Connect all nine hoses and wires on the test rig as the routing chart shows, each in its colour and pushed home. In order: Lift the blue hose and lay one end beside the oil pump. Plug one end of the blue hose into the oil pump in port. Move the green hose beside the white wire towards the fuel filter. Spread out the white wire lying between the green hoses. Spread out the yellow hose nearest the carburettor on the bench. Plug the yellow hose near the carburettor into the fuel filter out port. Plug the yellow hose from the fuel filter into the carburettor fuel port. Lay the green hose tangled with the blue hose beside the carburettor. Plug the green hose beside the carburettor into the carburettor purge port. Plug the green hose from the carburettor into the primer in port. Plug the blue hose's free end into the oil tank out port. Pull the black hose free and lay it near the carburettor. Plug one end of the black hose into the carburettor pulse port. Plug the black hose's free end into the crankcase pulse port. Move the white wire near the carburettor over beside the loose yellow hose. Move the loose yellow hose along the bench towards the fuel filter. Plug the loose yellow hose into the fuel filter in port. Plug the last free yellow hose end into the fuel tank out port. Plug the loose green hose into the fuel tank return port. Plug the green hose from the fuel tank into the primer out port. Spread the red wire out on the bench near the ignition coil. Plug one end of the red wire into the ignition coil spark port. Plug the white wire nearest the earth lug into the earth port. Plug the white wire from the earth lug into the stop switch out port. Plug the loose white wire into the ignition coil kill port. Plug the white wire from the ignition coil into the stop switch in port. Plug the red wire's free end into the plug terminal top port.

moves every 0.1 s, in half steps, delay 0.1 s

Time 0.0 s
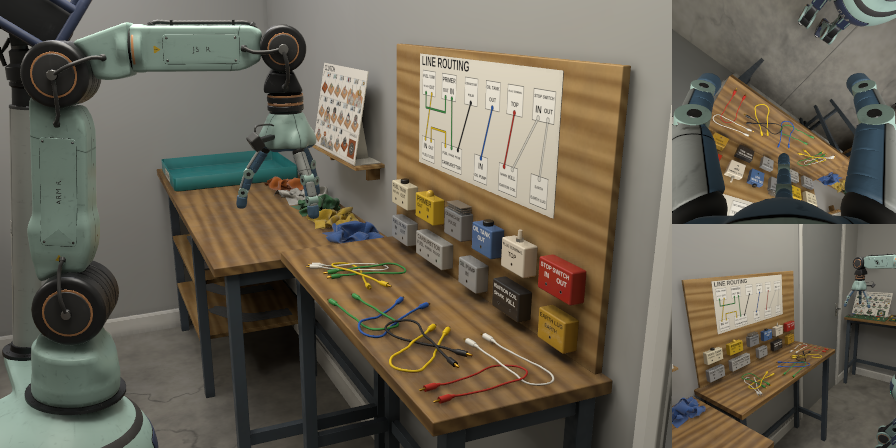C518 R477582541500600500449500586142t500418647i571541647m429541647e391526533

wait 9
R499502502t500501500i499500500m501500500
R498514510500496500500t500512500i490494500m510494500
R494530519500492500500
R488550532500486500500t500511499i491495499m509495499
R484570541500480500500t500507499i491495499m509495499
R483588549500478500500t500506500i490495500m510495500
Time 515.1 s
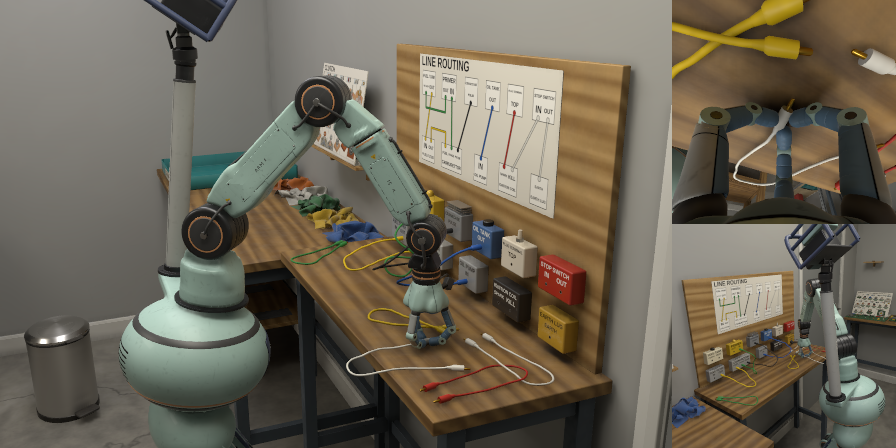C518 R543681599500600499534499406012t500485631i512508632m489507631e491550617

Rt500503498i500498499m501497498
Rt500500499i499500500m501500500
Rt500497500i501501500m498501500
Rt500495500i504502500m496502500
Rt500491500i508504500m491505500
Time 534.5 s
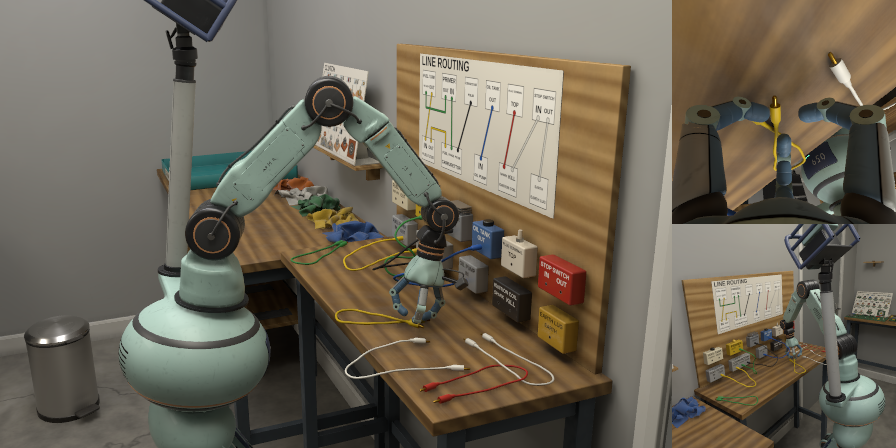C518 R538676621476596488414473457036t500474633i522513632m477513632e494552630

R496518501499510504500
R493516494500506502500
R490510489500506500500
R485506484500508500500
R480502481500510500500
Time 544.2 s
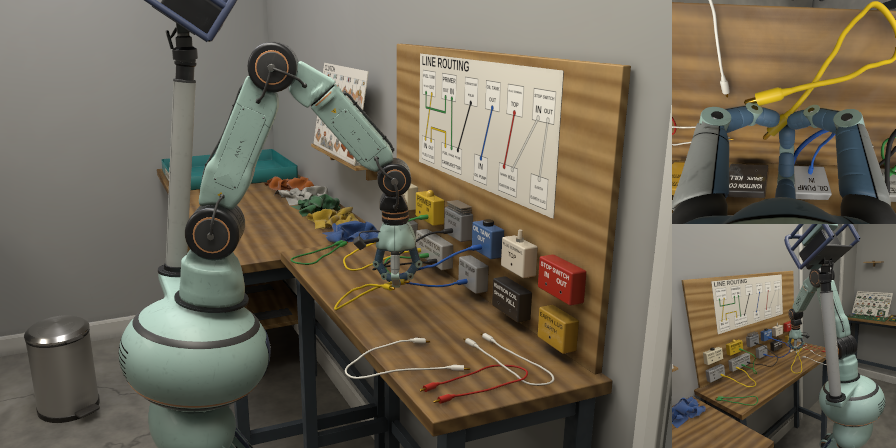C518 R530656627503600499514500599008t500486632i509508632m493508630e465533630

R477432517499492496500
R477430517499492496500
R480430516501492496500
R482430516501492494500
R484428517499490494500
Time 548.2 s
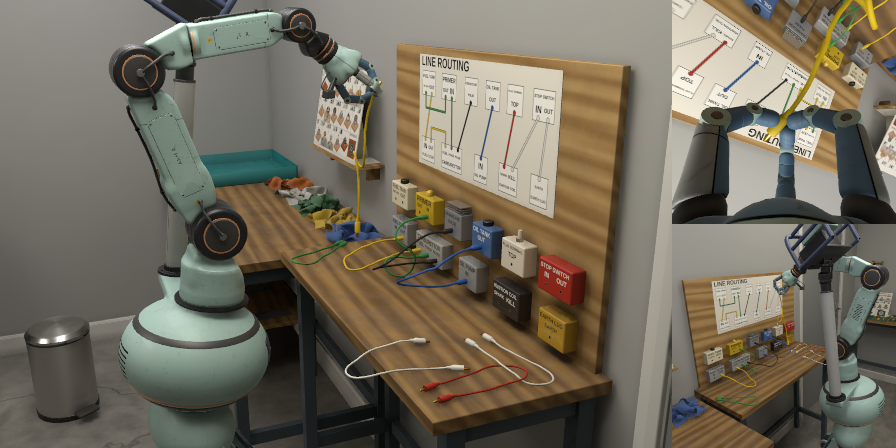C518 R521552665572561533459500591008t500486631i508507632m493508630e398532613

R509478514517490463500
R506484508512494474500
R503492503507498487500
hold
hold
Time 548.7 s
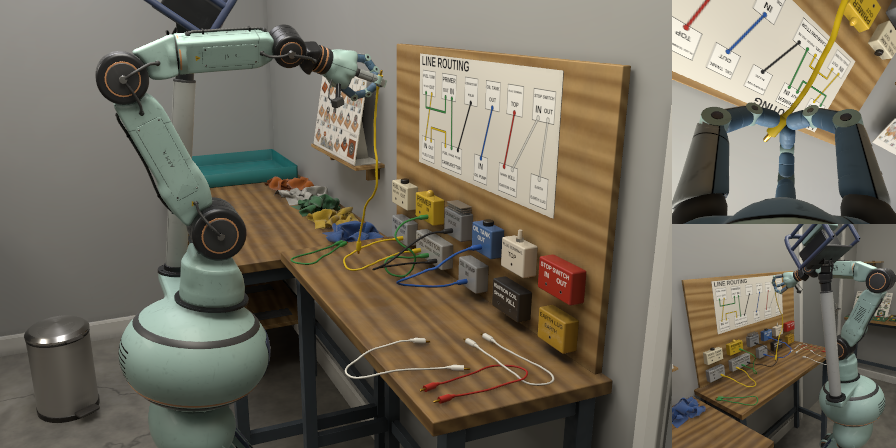C518 R523548668582538543454500589008t500486631i508507632m493508630e390535613

hold
Rt500508496m505491494
hold
hold
hold
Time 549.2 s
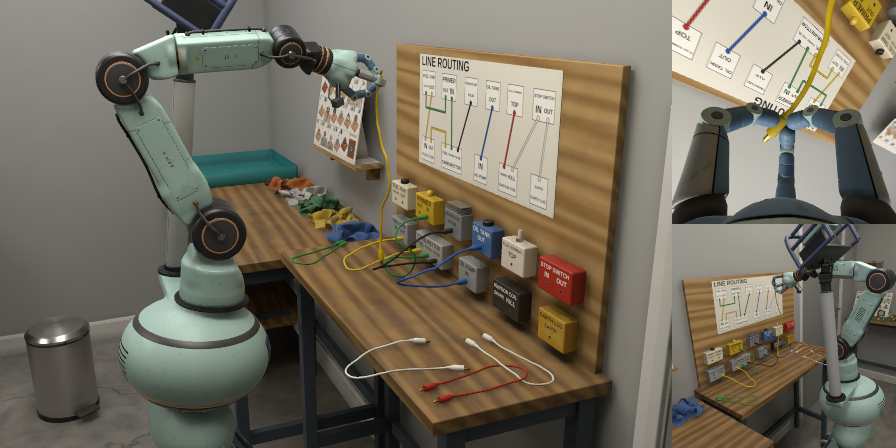C518 R523547668582538543454500589008t500486632i508507632m493508630e390535613

hold
hold
hold
hold
hold
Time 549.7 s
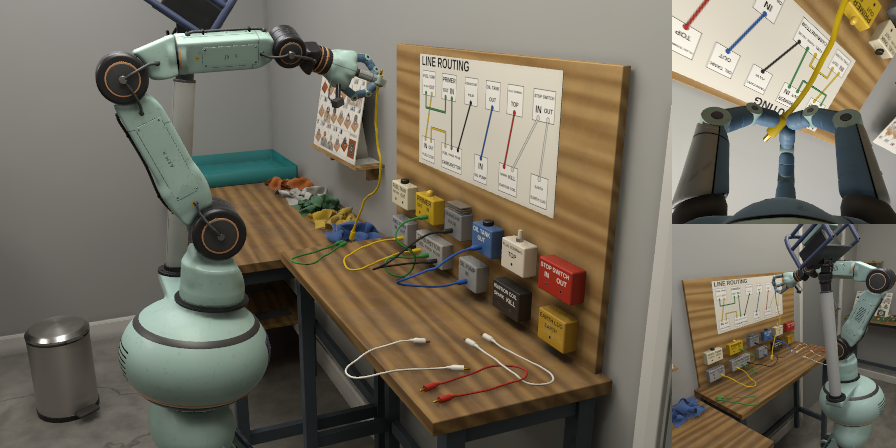C518 R523547668582538543454500589008t500486632i508507631m493508630e390535613

hold
hold
hold
hold
hold
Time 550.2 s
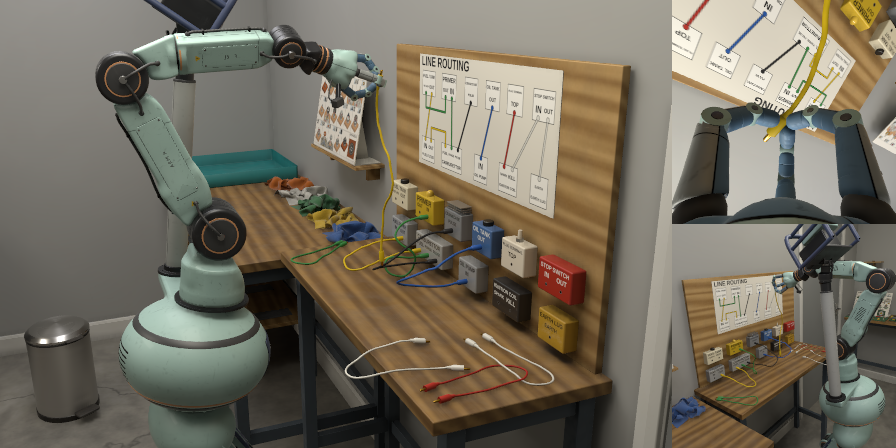C518 R523547668582538543454500589008t500486632i508507631m493508630e390535613

hold
hold
hold
hold
hold
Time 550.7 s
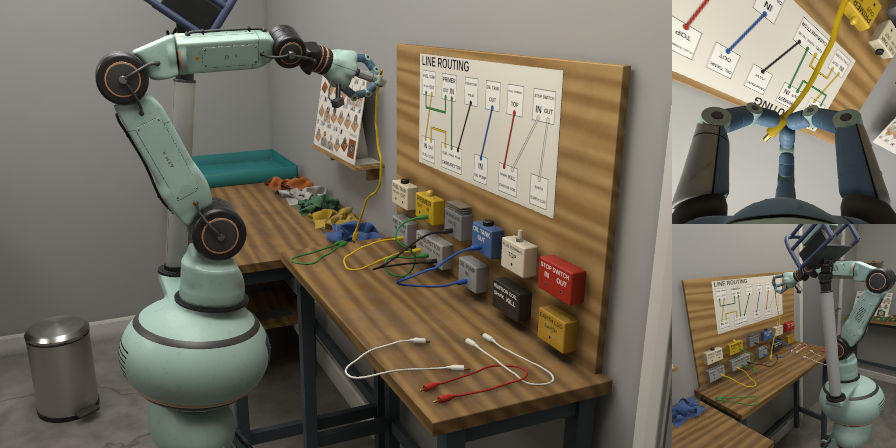C518 R523547668582538543454500589008t500486632i508507631m493508630e390535613

hold
hold
hold
hold
Ri492495494m505490494
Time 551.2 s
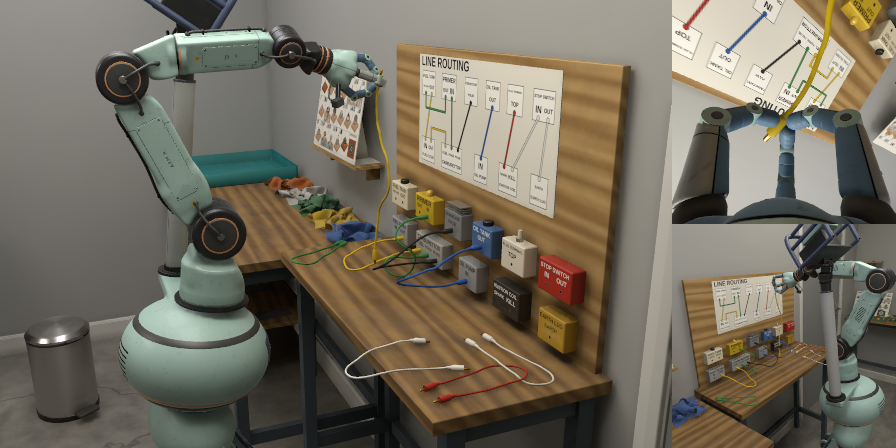C518 R523547668582538543454500589008t500486632i508507631m493508630e390535613

hold
hold
hold
hold
hold
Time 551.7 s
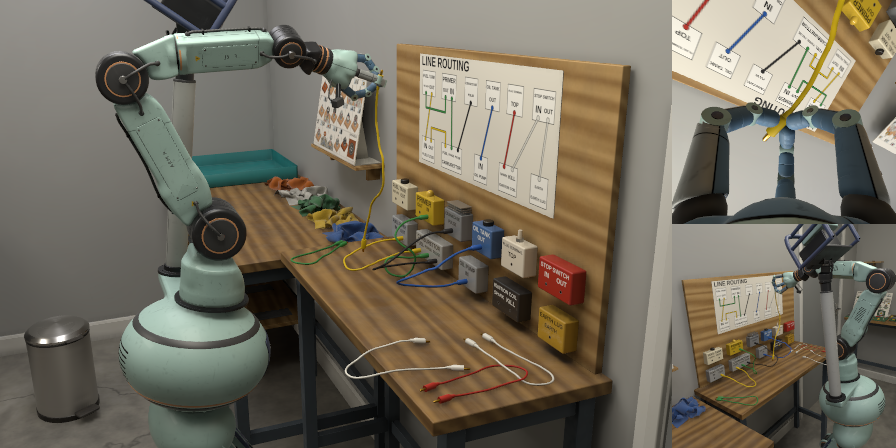C518 R523547668582538543454500589008t500486632i508507632m493508631e390535613

hold
hold
hold
hold
hold
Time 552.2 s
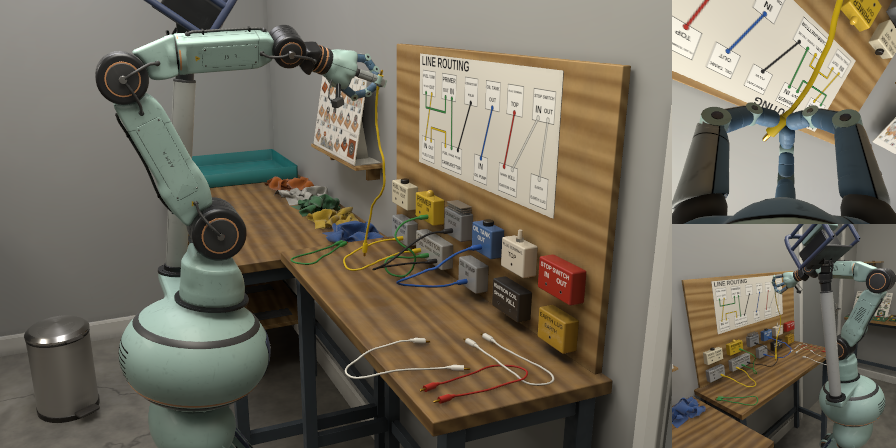C518 R523547668582538543454500589008t500486632i508507632m493508631e390535613

hold
hold
hold
hold
hold
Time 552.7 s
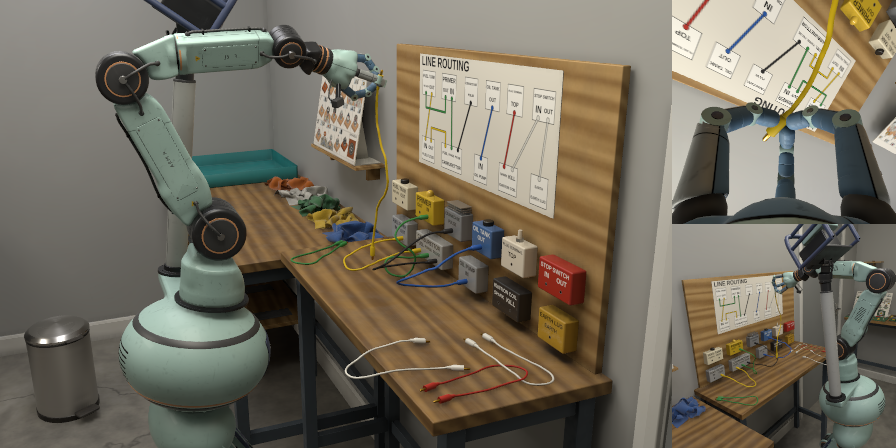C518 R523547668582538543454500589008t500486632i508507632m493508631e390535613

hold
hold
hold
hold
hold
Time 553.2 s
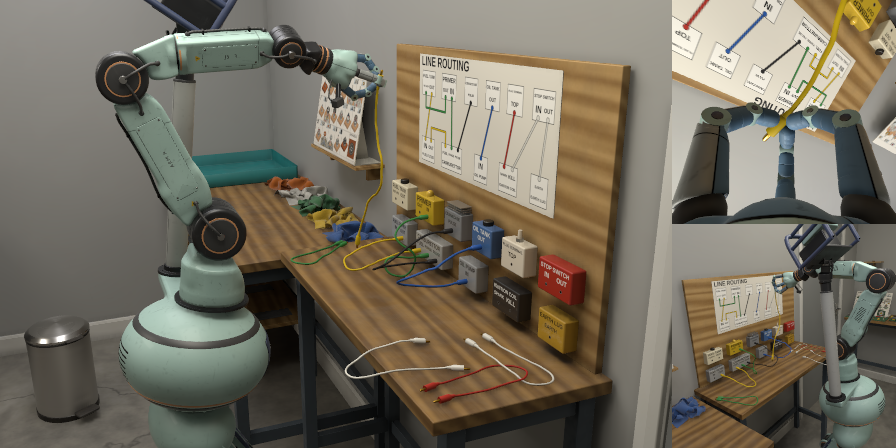C518 R523547668582538543454500589008t500486632i508507632m493508631e390535613

hold
hold
hold
hold
hold
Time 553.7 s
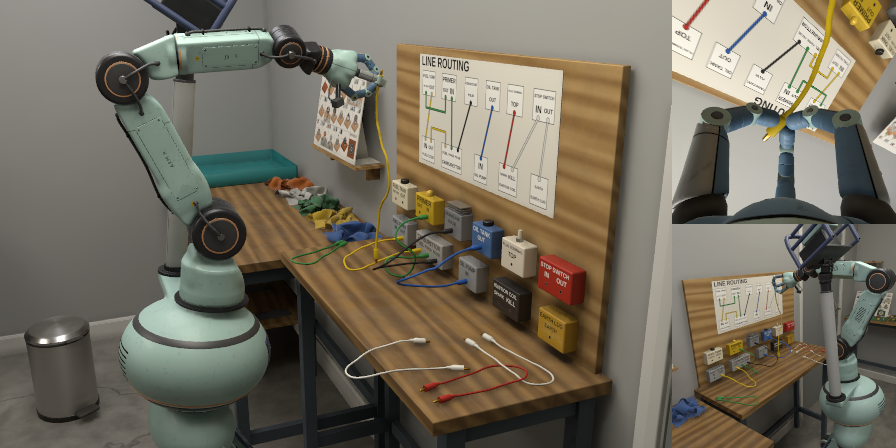C518 R523547668582538543454500589008t500486632i508507632m493508631e390535613

hold
hold
hold
hold
hold
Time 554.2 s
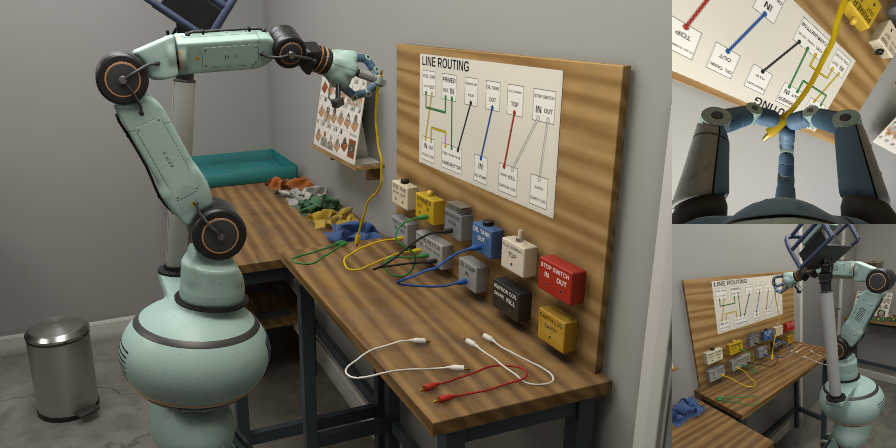C518 R523547668582538543454500589008t500486632i508507632m493508631e390535613

Ri493495494m506490492
hold
hold
hold
hold
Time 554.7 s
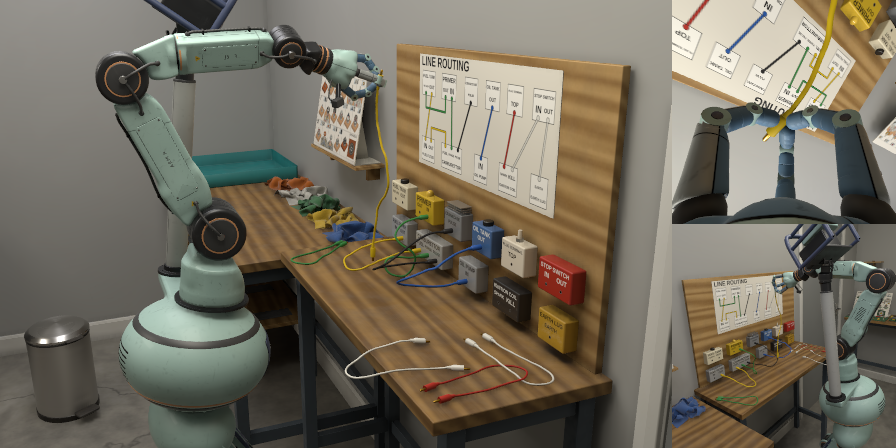C518 R523547668582538543454500589008t500486632i508507632m493508631e390535613

hold
hold
hold
hold
hold
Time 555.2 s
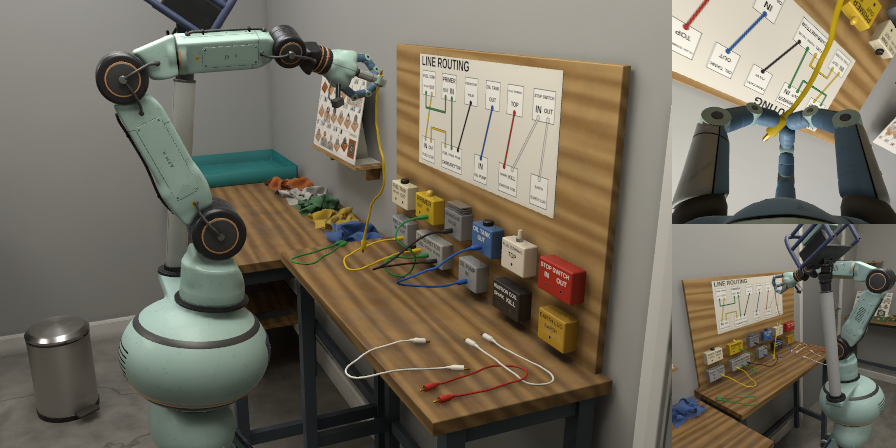C518 R523547668582538543454500589008t500486632i508507632m493508631e390535613

hold
hold
hold
hold
hold
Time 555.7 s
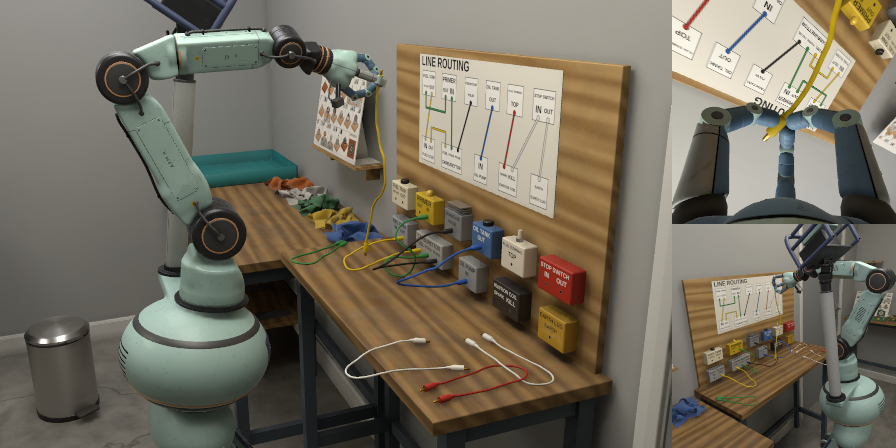C518 R523547668582538543454500589008t500486632i508507632m493508631e390535613

hold
Ri494496495m506489492
hold
hold
hold
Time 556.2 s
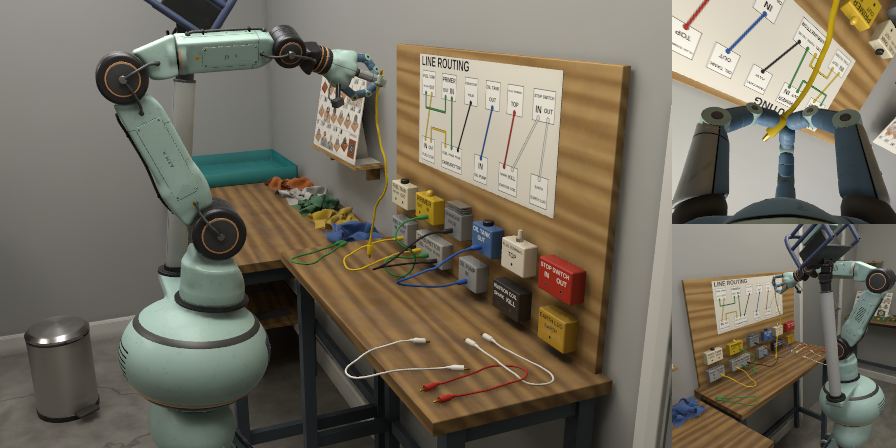C518 R523547668582538543454500589008t500486632i508507632m493508631e390535613

hold
hold
hold
hold
hold
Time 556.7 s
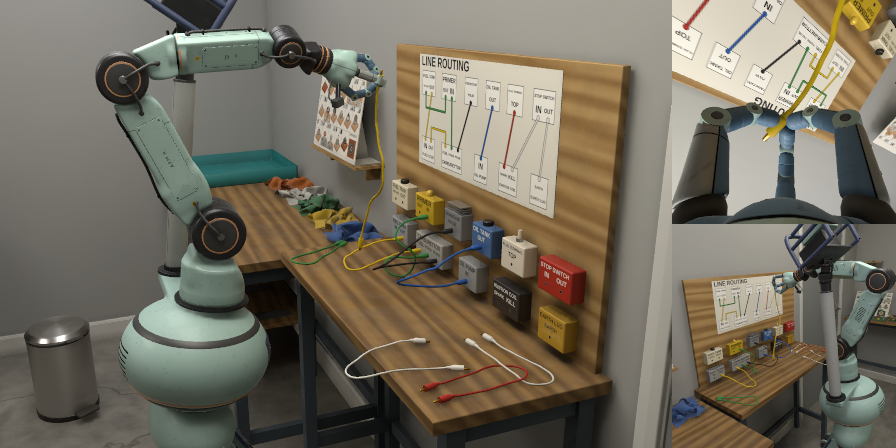C518 R523547668582538543454500589008t500486632i508507632m493508631e390535613

hold
hold
hold
hold
hold
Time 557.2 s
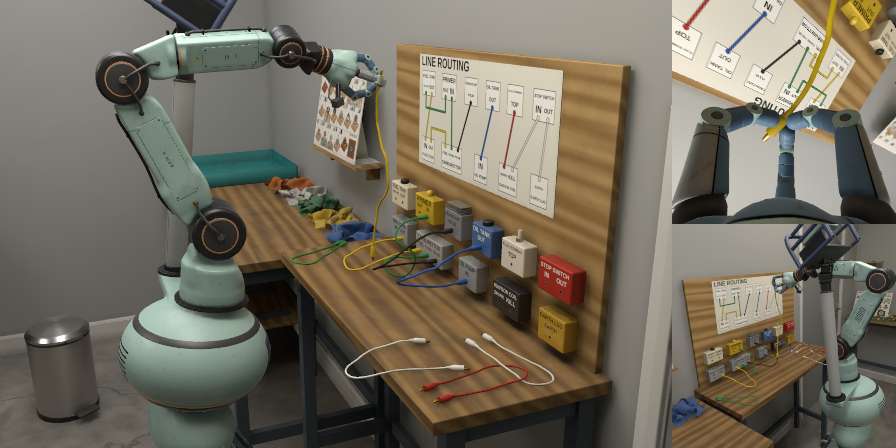C518 R523547668582538543454500589008t500486632i508507632m493508631e390535613

hold
hold
hold
R493498511499500504500
R484498525496500507500
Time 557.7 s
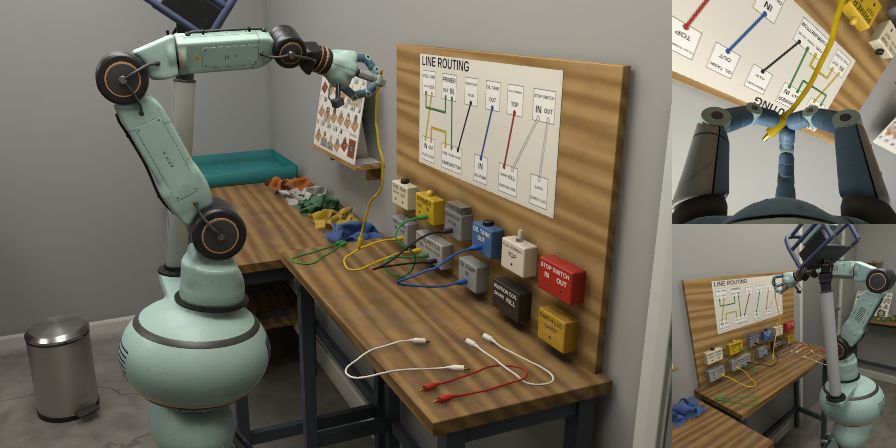C518 R523547668582538543454500589008t500486632i508507632m493508631e390535613

R475496537493502513500
R468496546492504517500
R469494552491504519500
R470494557492506517500
R471494559492506517500
